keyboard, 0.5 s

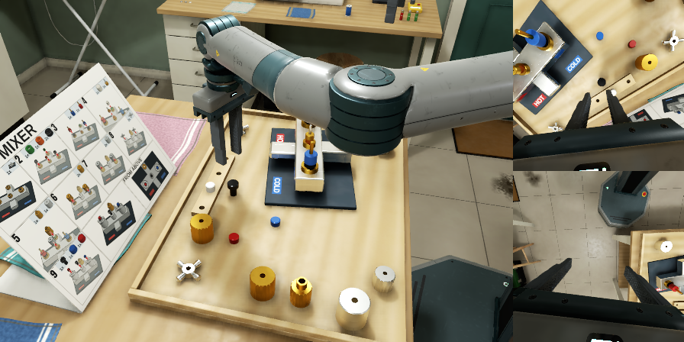R 379 423 1233, 0 100 0, -42 0 -91, 128. L -61 575 779, 2 100 1, -64 2 -77, 37. Base. Camera 687, 0 63 78, 100 0 0

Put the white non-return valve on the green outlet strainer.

L> a29 f41 s15 q2
